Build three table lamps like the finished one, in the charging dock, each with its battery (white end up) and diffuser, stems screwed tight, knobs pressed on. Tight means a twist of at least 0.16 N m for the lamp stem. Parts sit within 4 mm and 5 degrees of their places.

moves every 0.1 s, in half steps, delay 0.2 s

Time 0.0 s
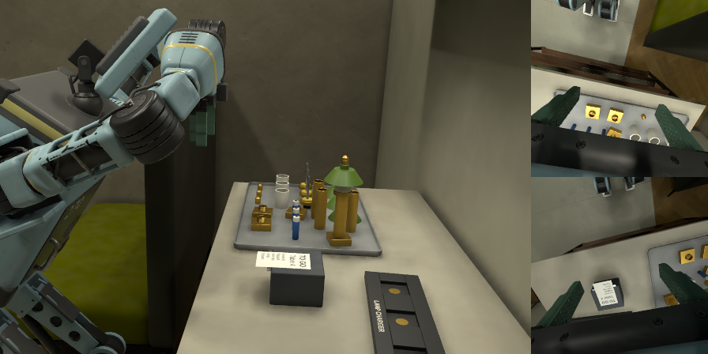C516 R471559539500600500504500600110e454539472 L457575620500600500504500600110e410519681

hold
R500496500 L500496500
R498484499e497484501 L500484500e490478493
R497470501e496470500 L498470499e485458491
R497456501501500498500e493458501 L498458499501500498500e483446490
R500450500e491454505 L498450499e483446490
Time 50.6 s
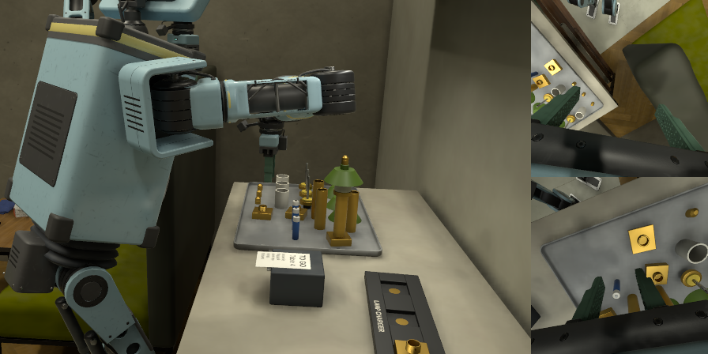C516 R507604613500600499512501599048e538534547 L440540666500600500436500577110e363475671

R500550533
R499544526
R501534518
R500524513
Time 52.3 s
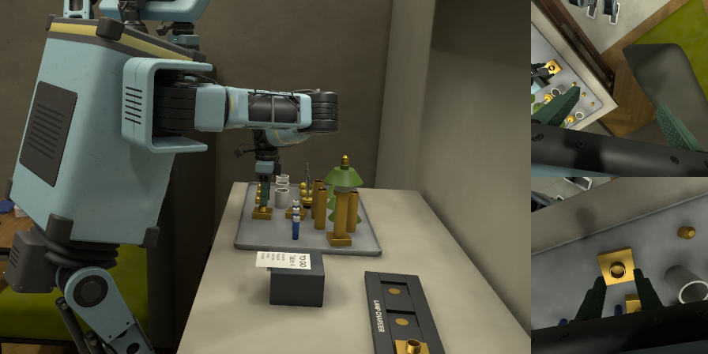C516 R506624625500600500512500599040e534545557 L440540666500600500436500577110e363475671

R498512499500500500503
R498510499
R498512499499500502494
R498512499
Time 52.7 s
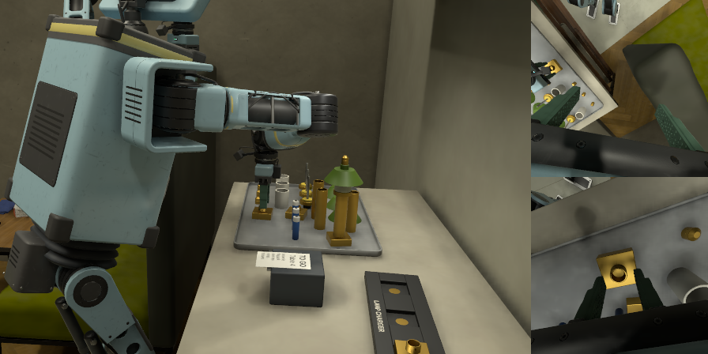C516 R505626624501600500512500599043e533547557 L440540666500600500436500577110e363475671

R499510497
R499510497
R498510499
hold
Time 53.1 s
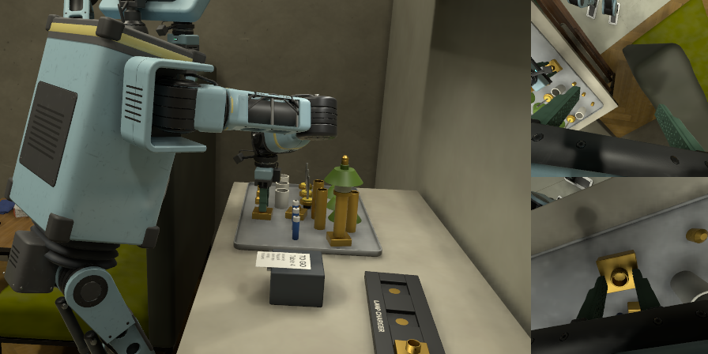C516 R505629624500600500512500599037e533548557 L440540666500600500436500577110e363475671

hold
R500502500500500500463
hold
hold
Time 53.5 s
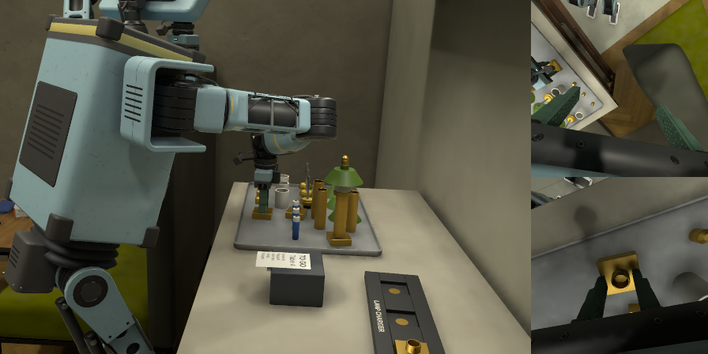C516 R505629624500600500512500599036e533548557 L440540666500600500436500577110e363475671

hold
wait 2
R498490499e501486503
R498474499
R500454500
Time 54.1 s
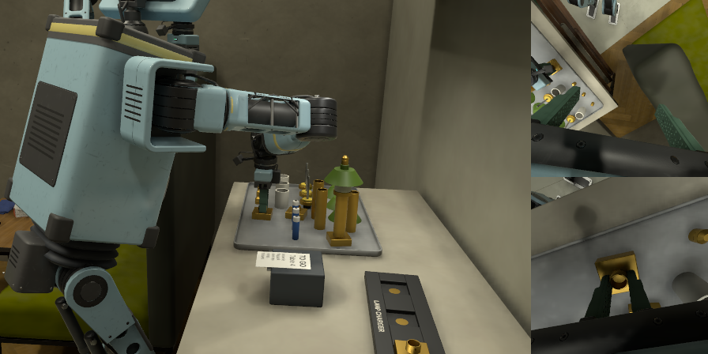C516 R505629624500600500512500599023e533548557 L440540666500600500436500577110e363475671

R501440498
R501422498
R500412496
R502408481500502500500
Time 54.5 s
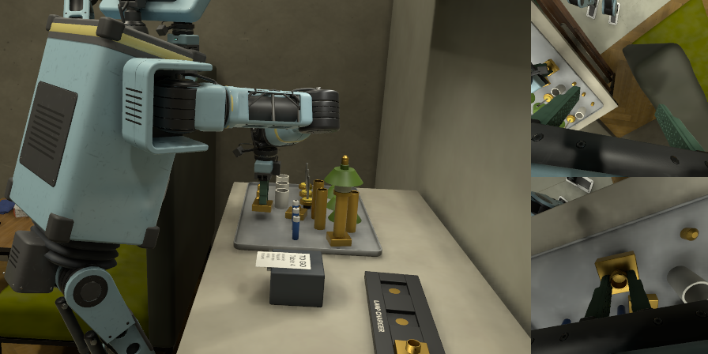C516 R505619624500600500512500599023e535541555 L440540666500600500436500577110e363475671

R503412460
R504432434500506500500
R504456416500510500500
R507476404500512500500e521480413
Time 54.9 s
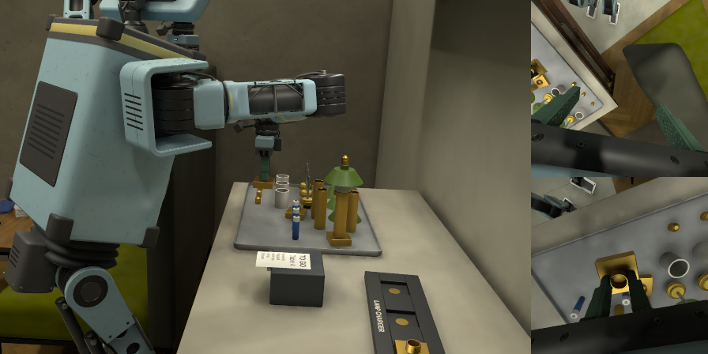C516 R505600618500600500513500599023e538531546 L440540667500600500436500577110e363475671

R513486400500512500500
R518494400497514501500
R523496403497518501500
R530500402500524500500e499500389
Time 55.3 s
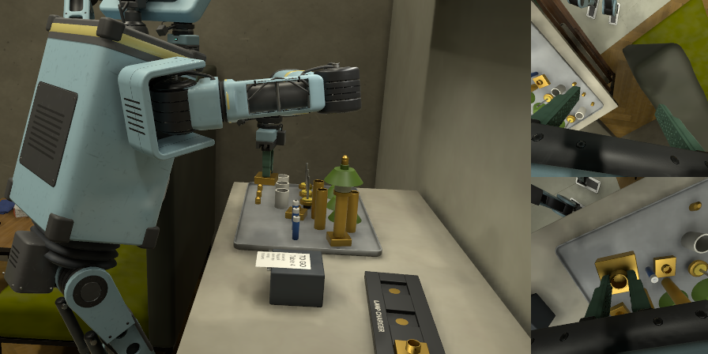C516 R508595597500600501522499598023e542528526 L440540666500600500436500577110e363476671

R536500404500530500500
R539496406499534502500
R545492408498532499500
R545494408498532499500
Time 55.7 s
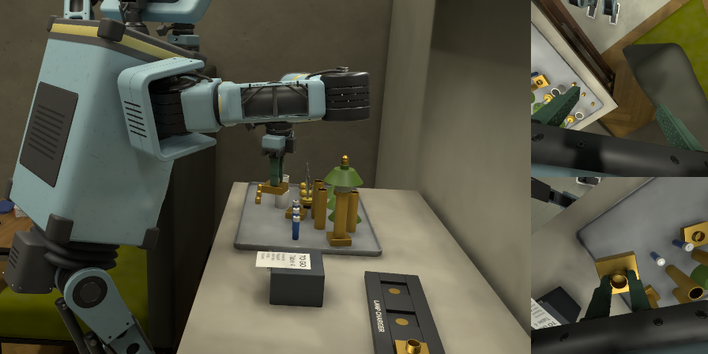C516 R514595576500600500540500592023e540530501 L440540666500600500436500577110e363476671

R544494410500532500500e455512393
R545492413500532500500
R547490414500532500500
R548492412498534499500
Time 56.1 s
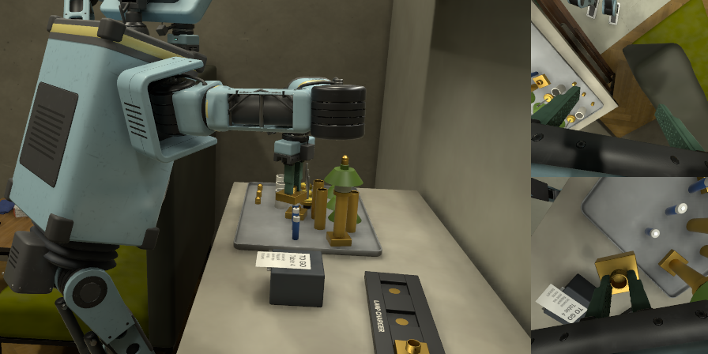C516 R524594557500600501561500579023e531533477 L440540666500600500436500577110e363476671

R548496412498532499500
R549498413498532499500
R549500413500532500500
R552500416500532500500
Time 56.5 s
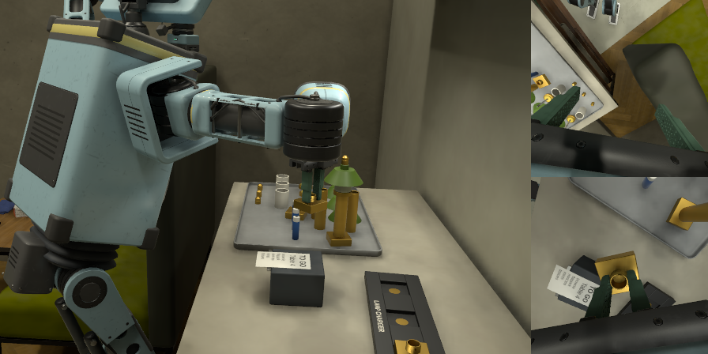C516 R535593538500600500579500562023e518538460 L440540666500600500436500577110e363476671

R555502415500534500500
R557504414498534499500
R559506415498532499500
R558504417500532500500e474512481
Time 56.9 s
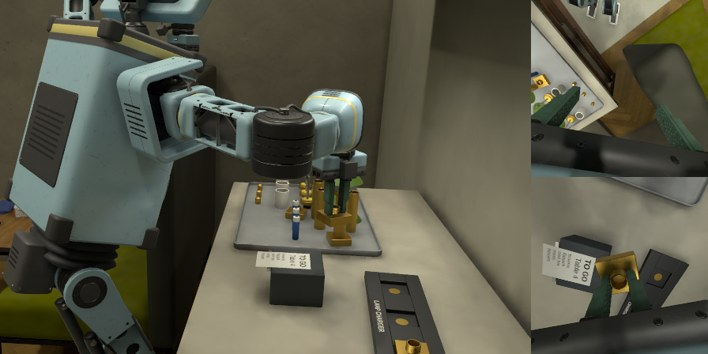C516 R546594519500600500592500540023e507541451 L440540666500600500436500577110e363476671

R557502414500532500500
R557502416500532500500
R555502420499530497500
R550502431499528497500e499504497
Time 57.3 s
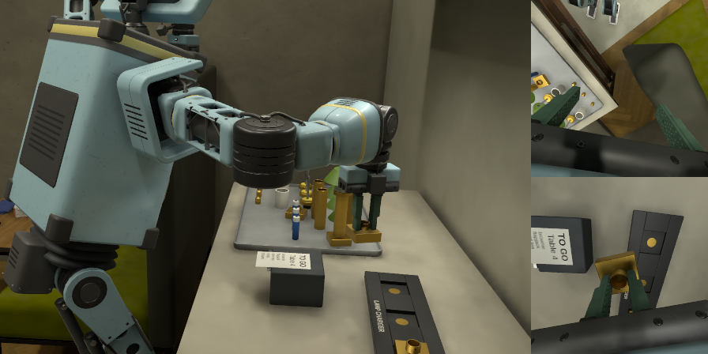C516 R559595500499600500598501517023e502543448 L440540666500600500436500577110e363476671

R543502441498524499500
R533502452500520500500
R526502459500516500500
R521498470498512499500
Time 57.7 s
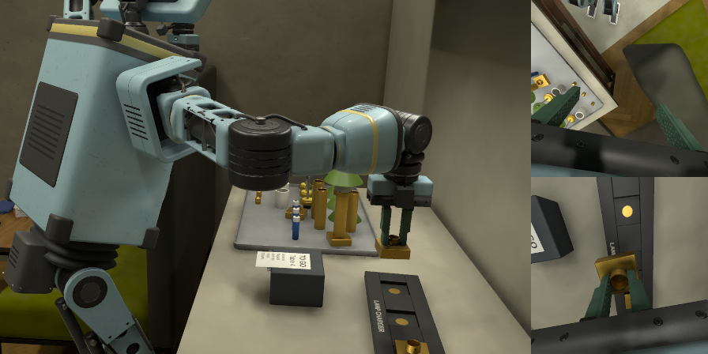C516 R569596486500600500600500497023e502543448 L440540666500600500436500577110e363476671

R516498479498508499500
R510498489500504500500
hold
hold
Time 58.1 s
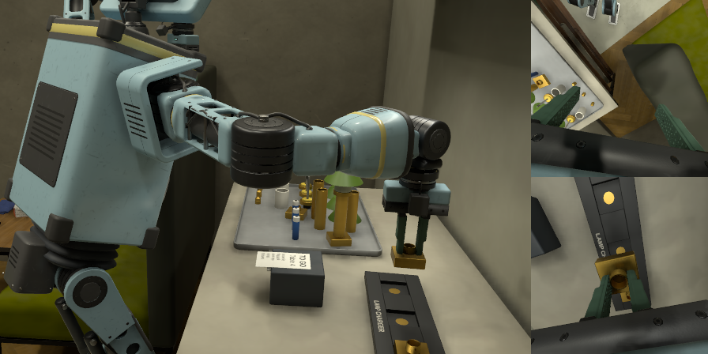C516 R573596480500600500599500489023e503542449 L440540666500600500436500577110e363476671

hold
R497506501
R497514501
R499524502
R499532502501500498500
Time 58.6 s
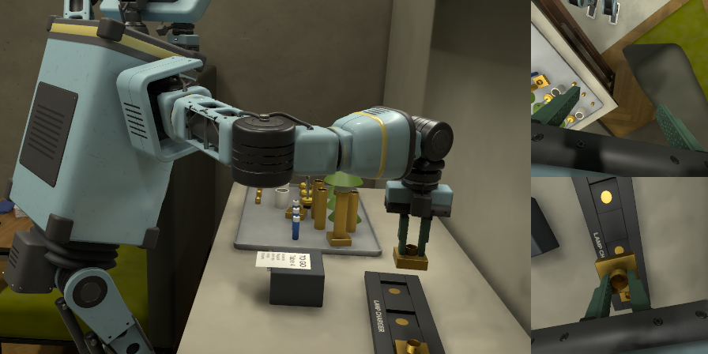C516 R573597480500600500599500489023e503542449 L440540666500600500436500577110e363476671

R499542502e500508500
R499548502 Le500498500
R499552502e505504503
R499552502
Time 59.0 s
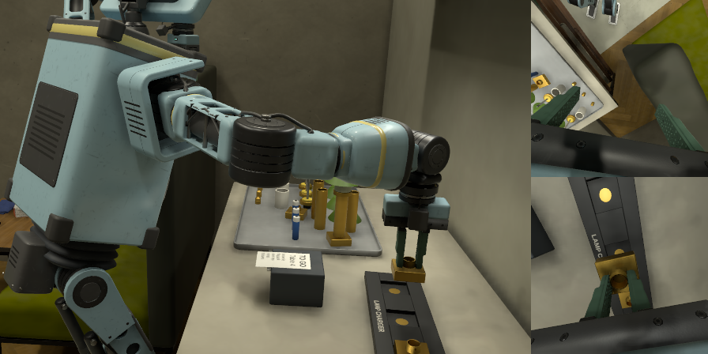C516 R573606480500600500599500489023e503543449 L440540666500600500436500577110e363476671

R498552499
R501538503
R499534502
R500528500500502500500
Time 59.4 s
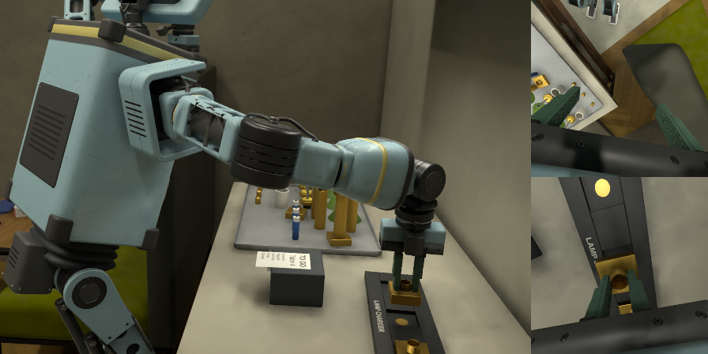C516 R573617480501600500599500489023e505543450 L440540666500600500436500577110e363476671

R500520500
R499512502
R499506502
hold
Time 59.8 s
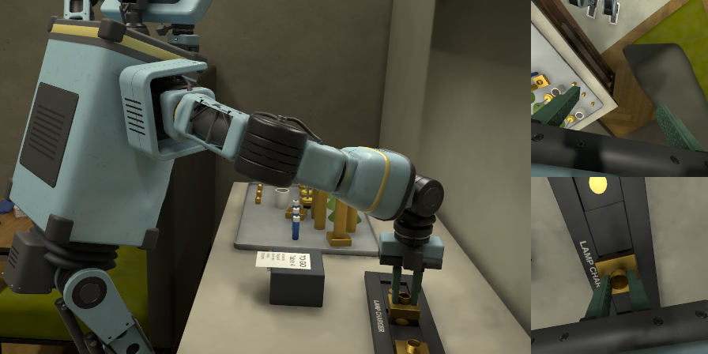C516 R573623480500600500599500488023e506543451 L440540666500600500436500577110e363476671

hold
hold
R501498498
R502498496500498500500
R502500496
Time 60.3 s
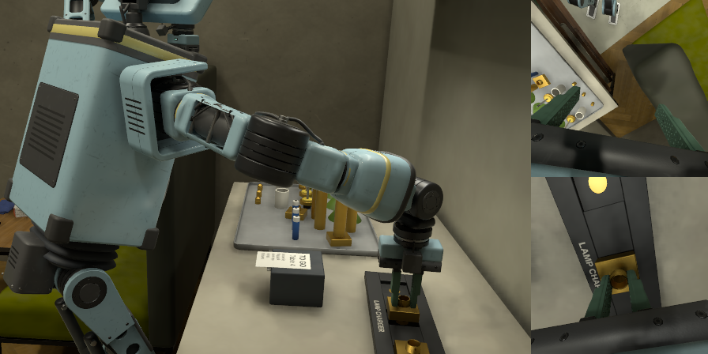C516 R573623480500600500599500488023e506543451 L440540666500600500436500577110e363476671

hold
R501502498
R500502500
R500504500
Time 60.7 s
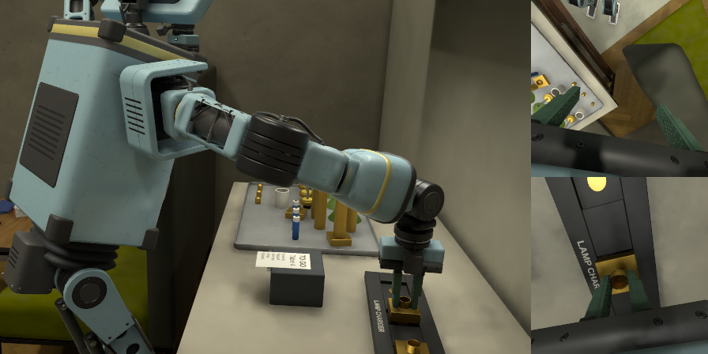C516 R573624480500600500599500489023e506542451 L440540666500600500436500577110e363476671

R500504500
R500502500
R500502500
R500502500
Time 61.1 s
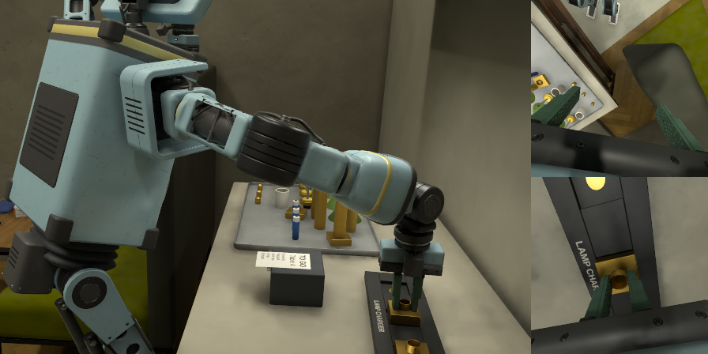C516 R573625480500600500599500489023e507542451 L440540666500600500436500577110e363476671

R500504500
R500504500
R500504500
R500504500
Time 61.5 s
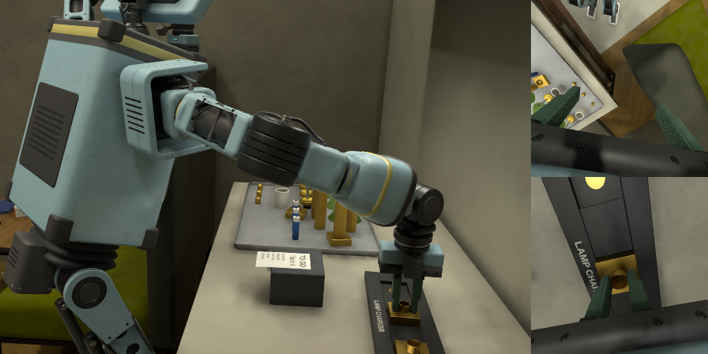C516 R573626480500600500599500489023e507542452 L440540666500600500436500577110e363476671

R499504502
R499504502
R500502500
R500502500
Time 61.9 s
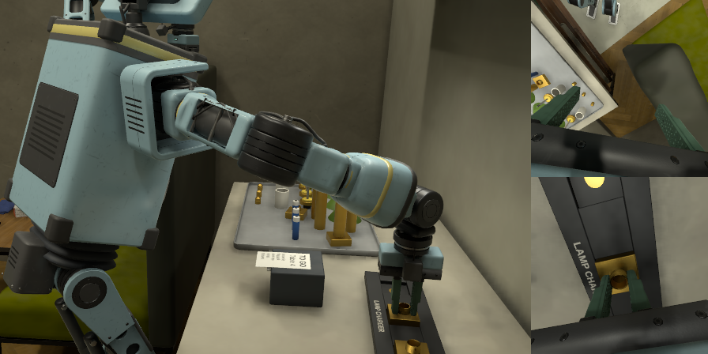C516 R573627480500600500599500489023e508542452 L440540666500600500436500577110e363476671

R500504500
R500498500
hold
hold
hold
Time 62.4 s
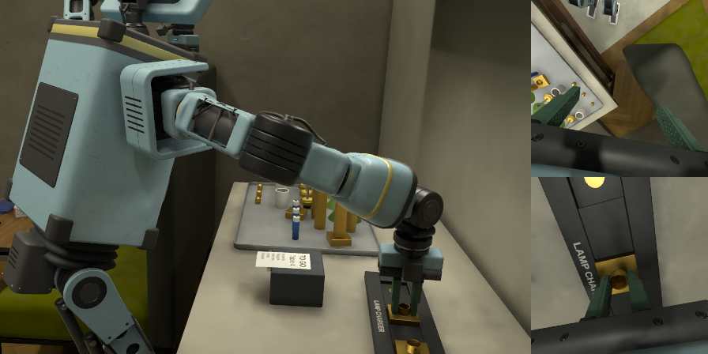C516 R573627480500600500599500489023e508542452 L440540666500600500436500577110e363476671

hold
hold
R500500500500500500515
hold
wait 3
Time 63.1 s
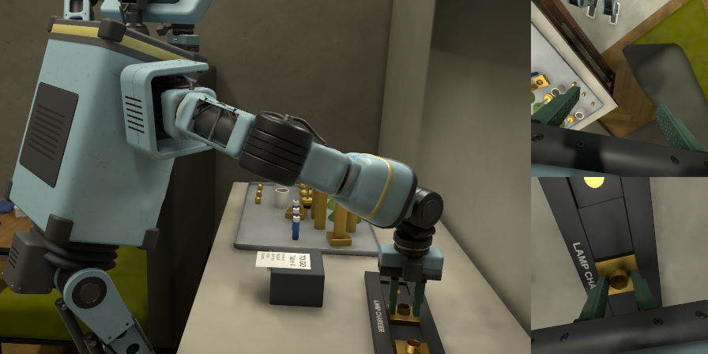C516 R573627480500600500599500489038e508542452 L440540666500600500436500577110e363476671

hold
R500488500
R499472502
R500454500
R500440500
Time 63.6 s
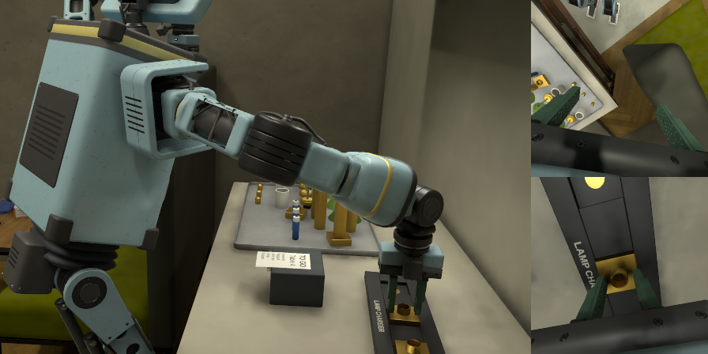C516 R573624480500600500599500489038e507542451 L440540666500600500436500577110e363476671

R495426506
R486418516501498503500
R473422534501490503500e483504490
R460434554500480500500
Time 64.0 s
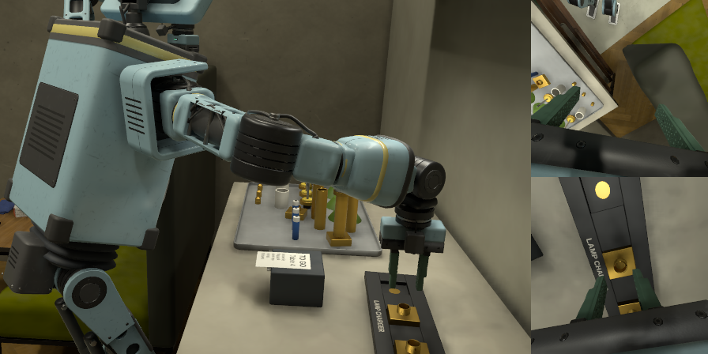C516 R572609481500600500599500490038e503542449 L440540666500600500436500577110e363476671

R451454572500470500500
R446472583500466500500
R442484588499464502500
R442486588499464502500e516502508
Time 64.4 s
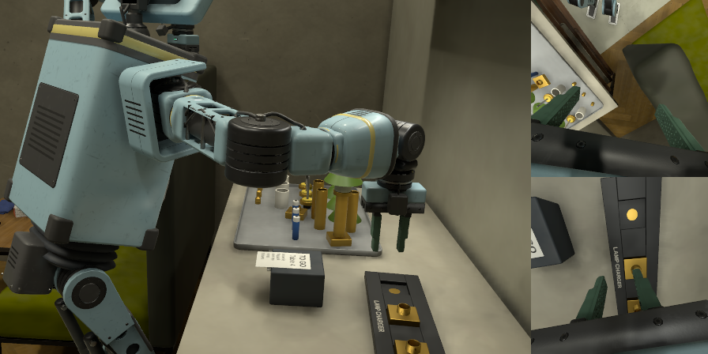C516 R562598496501600500600499509038e501542448 L440540666500600500436500577110e363477671

R439488589502464501500
R440488587502464501500
R440488587499464502500
R442488588500464500500
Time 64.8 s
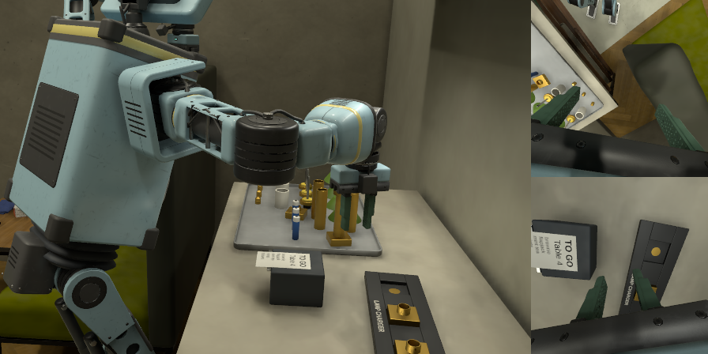C516 R549596514500600500594500535038e505541450 L440540666500600500436500577110e363476671

R446490587502464501500
R452492590502464501500
R454494593501464503500
R455494596499464502500
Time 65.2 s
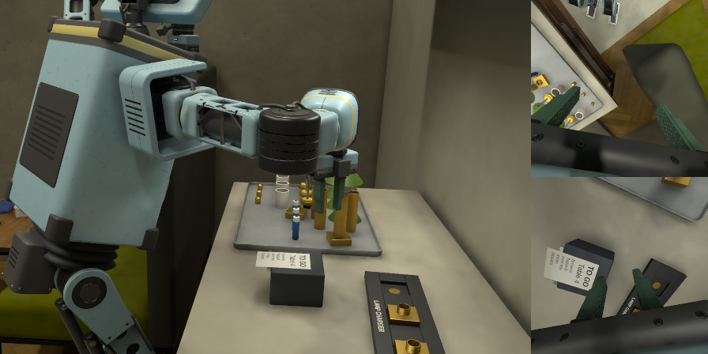C516 R537593533501600500581499559038e516539459 L440540666500600500436500577110e363476671

R461494599500464500500e569478585
R467496599502464501500
R473496600502464501500
R473502600500464500500e552484606
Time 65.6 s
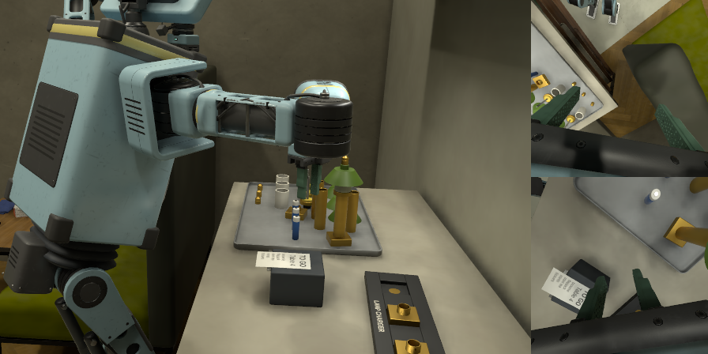C516 R529592554500600500562500579038e531535477 L440540666500600500436500577110e363475670

R475500605500464500500
R475500605502464501500
R481500603502464501500e524488610
R490500603503466499500
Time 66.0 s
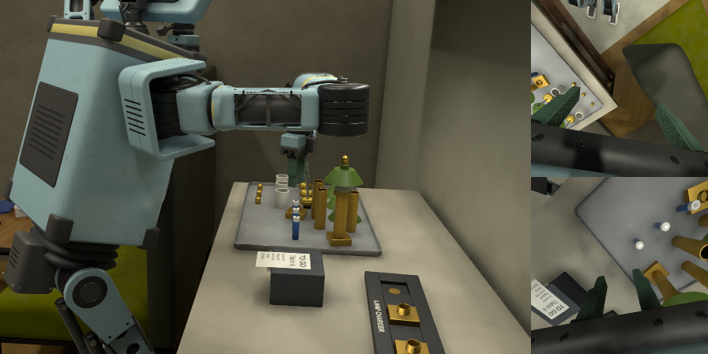C516 R523592577500600500538500592038e541532502 L440540666500600500436500577110e363476671

R501502606501468498500
R511506604500472500500
R522510600502476501500
R528518592502480501500
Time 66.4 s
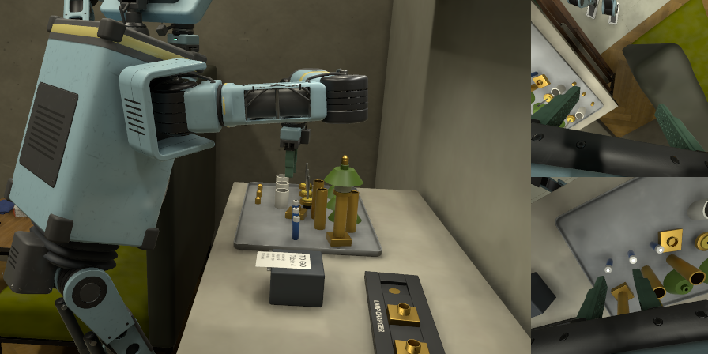C516 R523593599500600499515501599038e542531525 L440540666500600500436500577110e363476671

R525534569501486498500
R517552548501492498500
R509556524
R503550508e498518510
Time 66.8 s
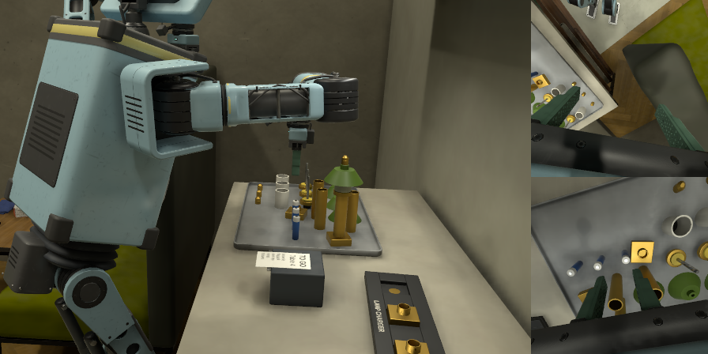C516 R527600615500600500504500600038e540536540 L440540666500600500436500577110e363476671

R502538501
R501528498
R501516498
R501506498
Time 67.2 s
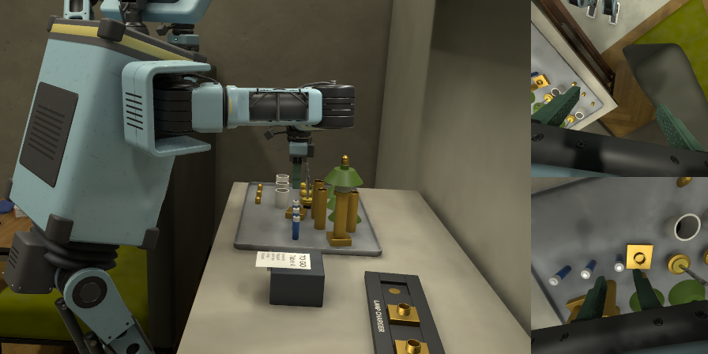C516 R527609616500600500504500600038e540539541 L440540666500600500436500577110e363476671

hold
hold
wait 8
R500500500500500500503
R500504500
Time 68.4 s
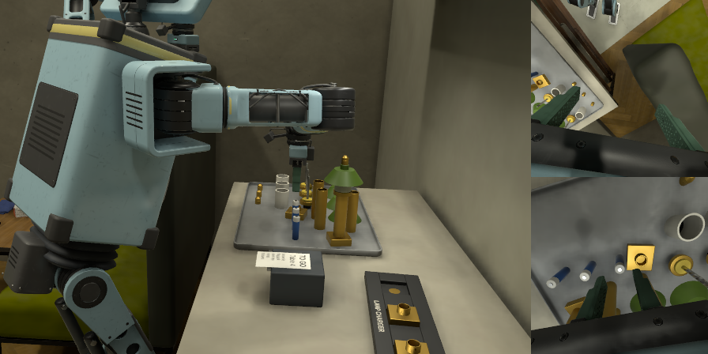C516 R527609616500600500504500600038e540540541 L440540666500600500436500577110e363476671

R500510500500500500496
R500512500
R502512501
R502512501
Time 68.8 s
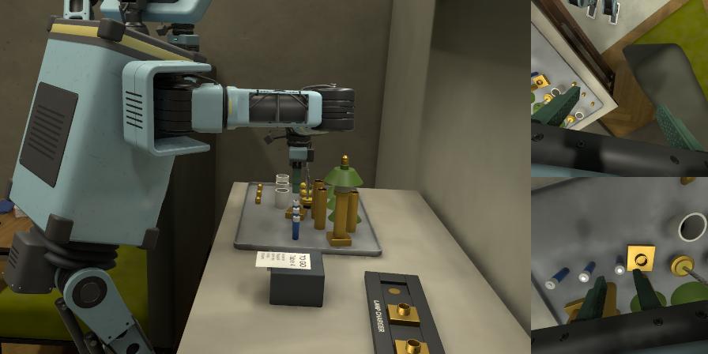C516 R527611616500600500504500600037e540540541 L440540666500600500436500577110e363476671

R500512500
R500510500
R500512500
R502512501500500500503
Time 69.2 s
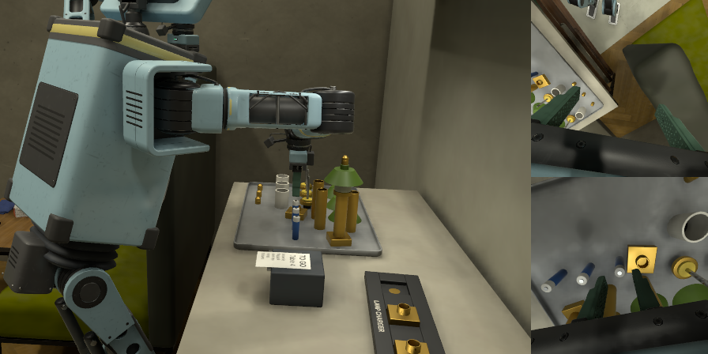C516 R528613616500600500504500600037e540542542 L440540666500600500436500577110e363476671

R503512499
R501512498500500500495
R500512500500500500494
R500512500
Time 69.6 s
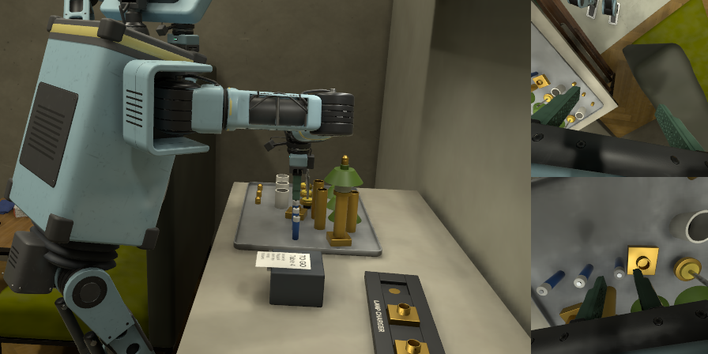C516 R528616616500600500504500600040e540543542 L440540666500600500436500577110e363476671

R500512500500500500504
R500512500
R500512500
R502512501
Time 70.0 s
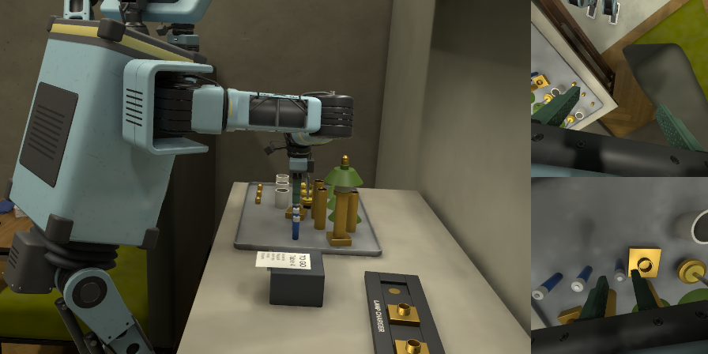C516 R528619616500600500504500600034e540544542 L440540666500600500436500577110e363476671

R502512501
R500512500
R500512500500500500503
R500512500
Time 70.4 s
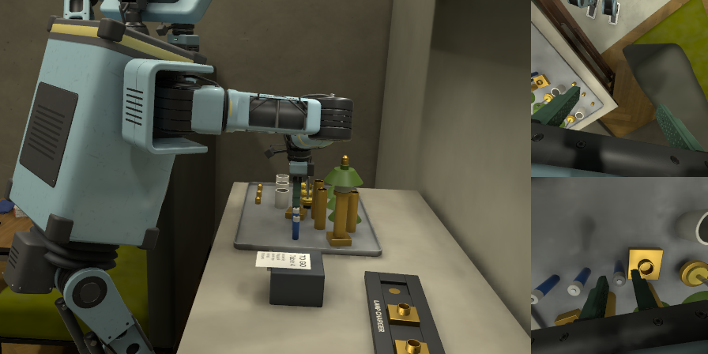C516 R528621616500600500504500600034e539546542 L440540666500600500436500577110e363476671

R500512500500500500495
R500512500
R500510500
R500506500
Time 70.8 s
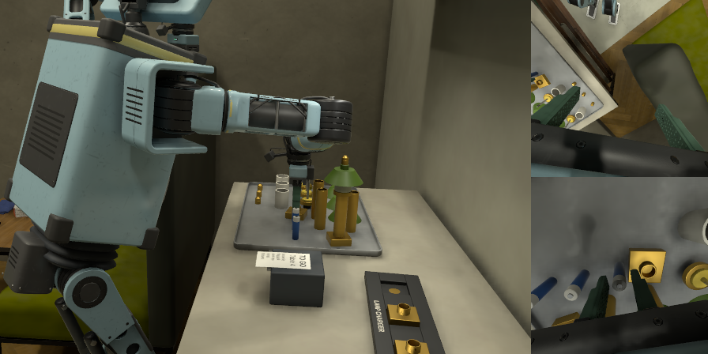C516 R528624616500600500504500600032e539547543 L440540666500600500436500577110e363476671

hold
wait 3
R500500500500500500495
hold
hold
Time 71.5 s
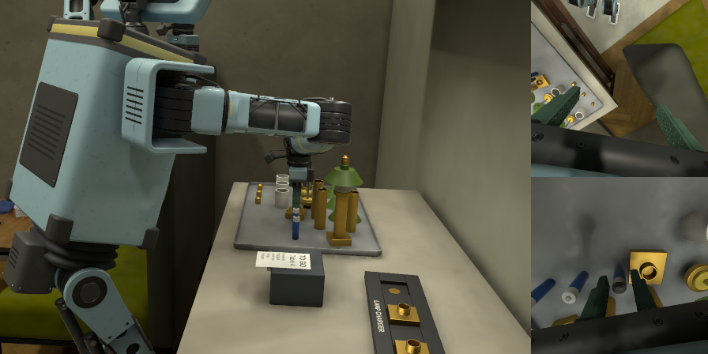C516 R528625616500600500504500600031e539548543 L440540666500600500436500577110e363476671

R500500500500500500495
hold
R500500500500500500495
hold
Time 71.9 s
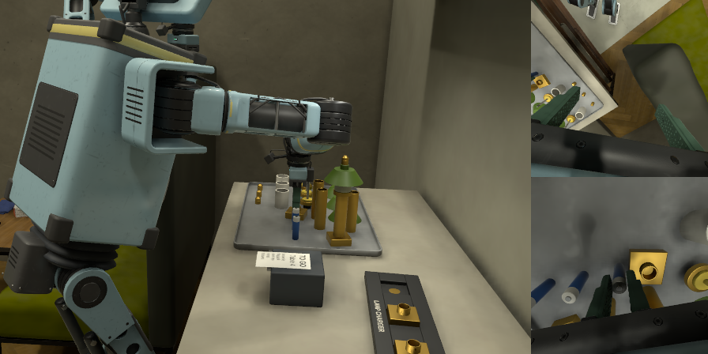C516 R528625616500600500504500600022e539548543 L440540666500600500436500577110e363476671

R500500500500500500495
hold
R500500500500500500495
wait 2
R500488500
R500472500
R502454501
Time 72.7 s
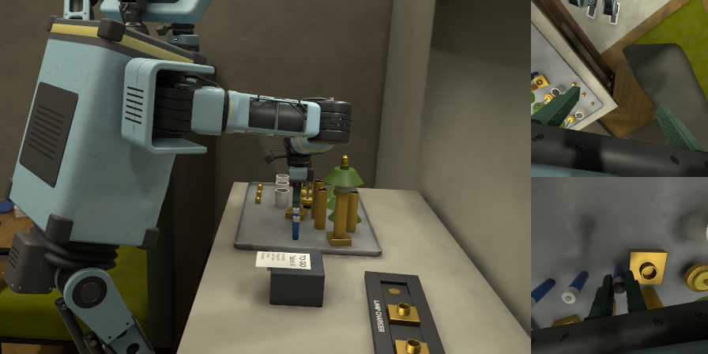C516 R528624616500600500504500600017e539547543 L440540666500600500436500577110e363476671

R501442498
R501424498
R500410496
R498402490e504446486
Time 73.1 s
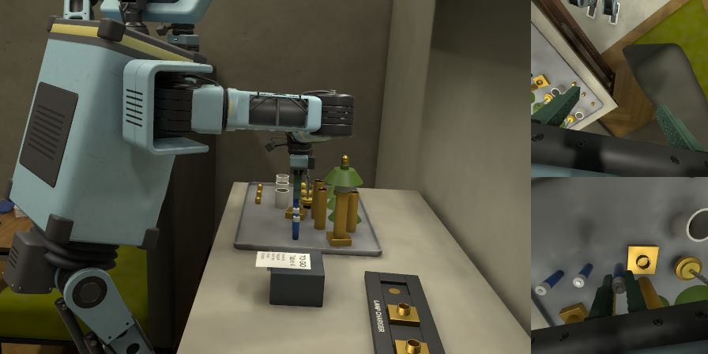C516 R528611616500600500504500600017e540541541 L440540666500600500436500577110e363476671

R493404481
R485430451500508500500
R476462423500514500500
R476484405500518500500
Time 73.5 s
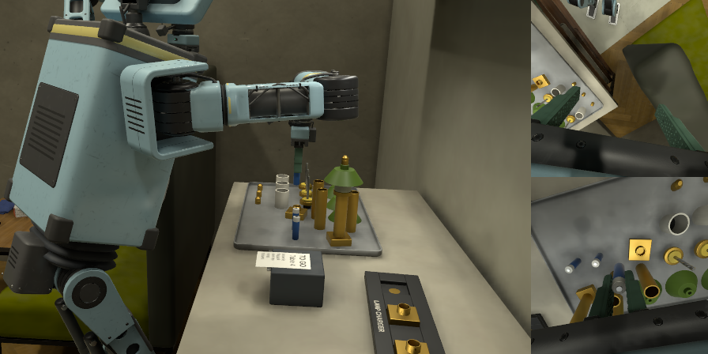C516 R527592611500600500506499600017e541531535 L440540667500600500436500577110e363476671

R478494400499520502500
R486498397499522502500e497496402
R498500395497524501500
R511500395497528501500
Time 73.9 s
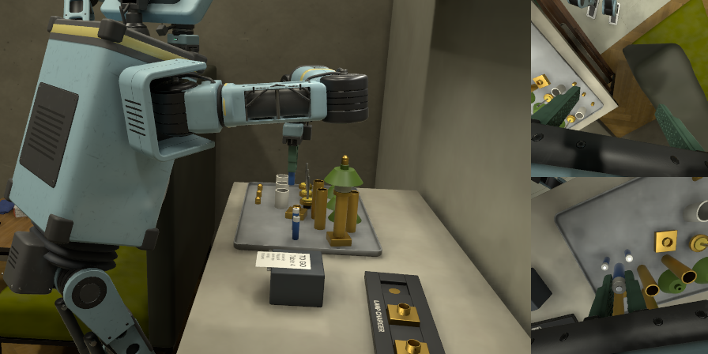C516 R522590589500600501520499598017e542530514 L440540666500600500436500577110e363476671

R523502398499530502500
R527500398500530500500
R530502397500530500500
R530502397498530499500
